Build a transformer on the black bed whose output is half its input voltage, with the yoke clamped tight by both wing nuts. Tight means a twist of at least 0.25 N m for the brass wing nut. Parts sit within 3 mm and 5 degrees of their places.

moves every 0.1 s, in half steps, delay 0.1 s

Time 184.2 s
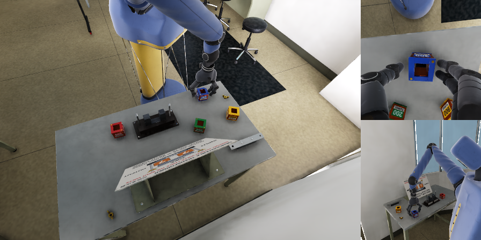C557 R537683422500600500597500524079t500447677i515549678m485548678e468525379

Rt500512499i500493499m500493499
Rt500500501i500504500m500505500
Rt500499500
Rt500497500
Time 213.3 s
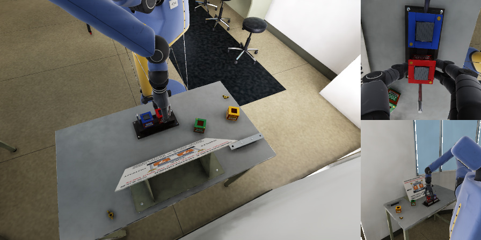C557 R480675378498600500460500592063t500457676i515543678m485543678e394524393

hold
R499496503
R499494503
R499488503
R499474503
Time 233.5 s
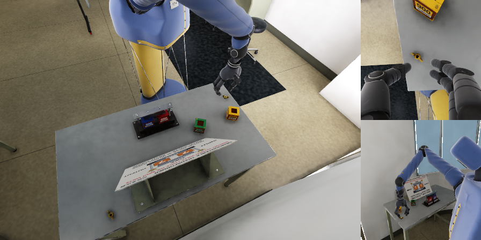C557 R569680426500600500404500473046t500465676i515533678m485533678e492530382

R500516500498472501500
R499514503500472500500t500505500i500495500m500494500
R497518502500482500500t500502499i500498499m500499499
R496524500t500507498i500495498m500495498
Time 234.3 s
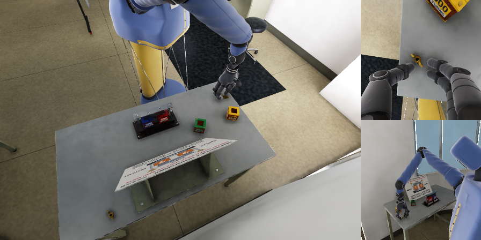C557 R569688425499600500412499452029t500474676i515525678m485525678e496533382

Rm500503501
hold
Ri500502500
hold
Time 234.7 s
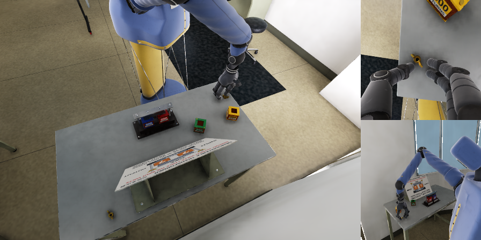C557 R569688425500600500412500452030t500473677i515525678m485525678e496533382

hold
Rt500506500i500495500m500495500
hold
Rt500506500i500495500m500495500
Rt500506500i500495500m500495500
Rt500506500i500495500m500495500
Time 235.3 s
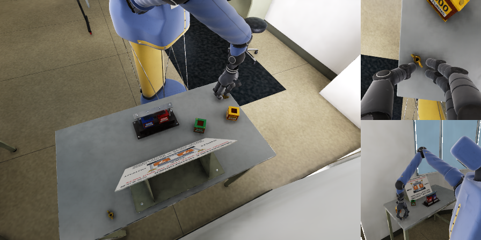C557 R569688425500600500412500452020t500478677i515521678m485521678e496533382

Rt500506500i500495500m500495500
Rt500506500i500495500m500495500
Rt500506500i500495500m500495500
Rt500506500i500495500m500495500
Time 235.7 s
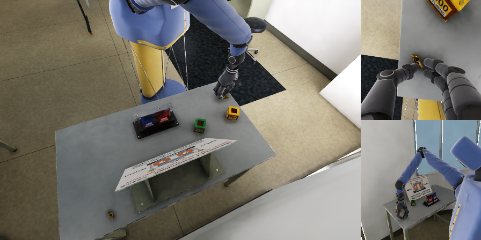C557 R569688425500600500412500452008t500485677i515516678m485516678e496533382

Rt500505500i500495500m500495500
Ri500495500m500495500
Ri500498500m500498500
Rt500505497i500497498m500498498
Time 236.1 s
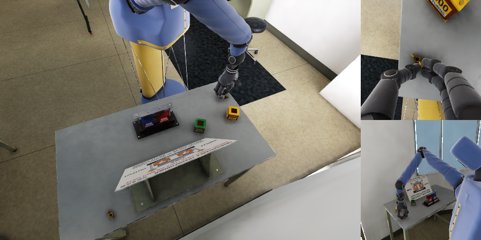C557 R569688425500600500412500452000t500491677i515511679m485510678e496533382

Rt500509495i500494496m500496497
Rt500512494i500491496m500493497
R499490503t500510496e492506493
R499474503m500495498
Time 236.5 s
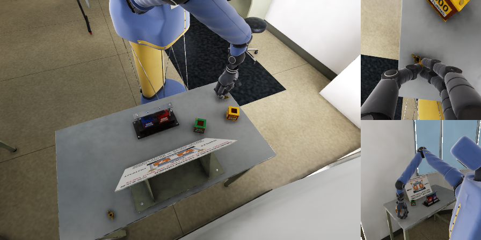C557 R569688425500600500412500452000t500494675i515510678m485507676e496533382

R497452499500504500500i500490496
R495428498500508500500m500495498
R483420494498518501500
R464430481498528501500e429478492
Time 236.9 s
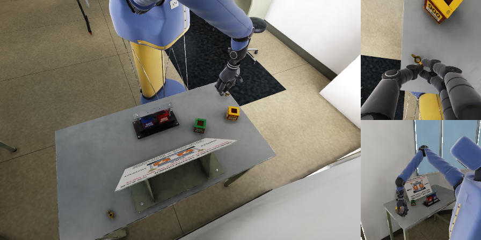C557 R568679425500600500411500455000t500495676i515510678m485506676e491528382

R449450474500534500500
R441468469501536502500
R438474468499536503500
R438476471499536503500
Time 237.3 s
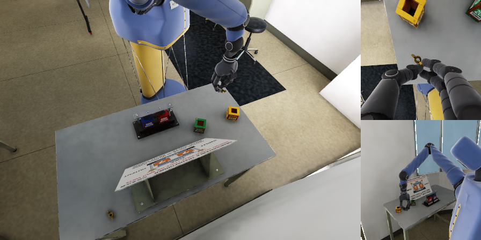C557 R558668419500600500403500477000t500495676i515510678m485506676e473525380

R436474472499536503500e414516482
R432476469499538503500
R434478468498538501500
R436476467498536501500
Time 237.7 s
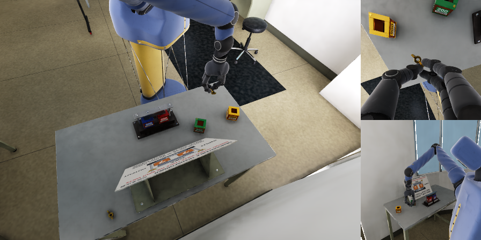C557 R544663412499600500400499505000t500495676i515510678m485506676e454527377

R435476470499536503500
R437476474497536504500
R437474474497536504500e414538493
R433474471499536503500e408548496
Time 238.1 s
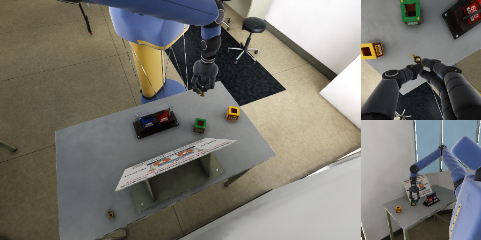C557 R529658405499600500405499532000t500495676i515510678m485506676e433532376

R432476469499536503500e409550498
R435474470497536504500e419552500
R443476472497532504500e429552501
R455482477497526504500e445544501
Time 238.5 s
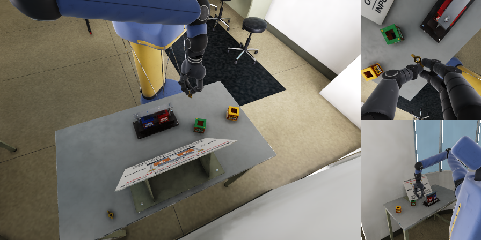C557 R515653398499600501418499557000t500495676i515510678m485506676e413544376

R461484480497522504500e457526506
R464486481497520504500i500489495e460508511
R465486483498518501500e460498518
R463486484498516501500e459492521
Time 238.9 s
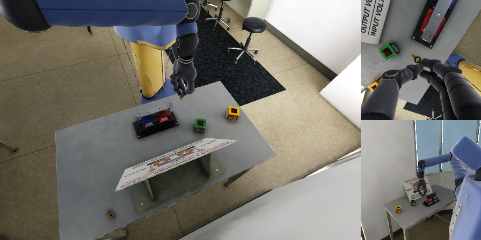C557 R505650393498600500431499572000t500495676i515510678m485506676e399550379

R463486484498514501500e462492522
R463488484499512503500e461492520
R465498487499510503500e468488520
R469512490498506501500e472484520
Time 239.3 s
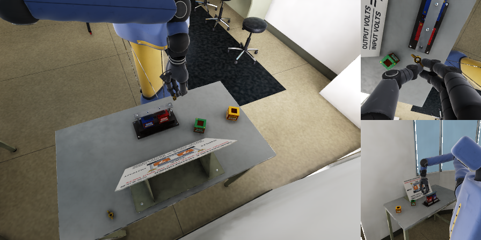C557 R498648389498600500438499578000t500495676i515510678m485506676e393548383

R481518495e484482516
R493516499e496482509
R500510504e500490504
hold
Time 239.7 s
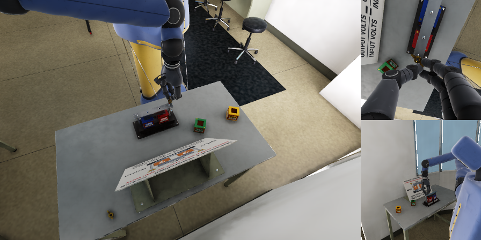C557 R493652387498600500440499580000t500495676i515510678m485506676e390543386

hold
hold
hold
hold
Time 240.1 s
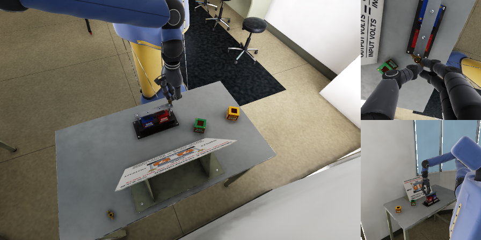C557 R493652388498600500440499580000t500495676i515510678m485506676e390542386

R496498500e496496505
R494498497501500502500e499484507
R495500498e503476510
R498504501e505478509
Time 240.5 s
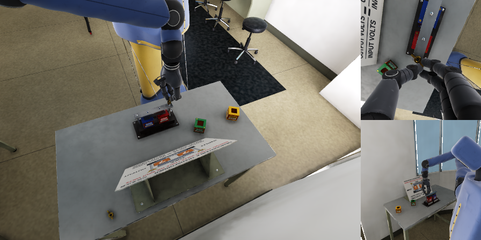C557 R492652387497600500440498580000t500495676i515510678m485506676e390540387

R499506503e504482507
R499508503e506484506
R501508502e506482506
R499506503e507482508
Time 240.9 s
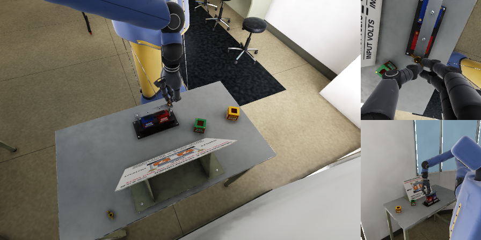C557 R492655387497600500440498580000t500495676i515510678m485506676e392534389

R499506503e505492504
R498506501
R498504501
R499496503
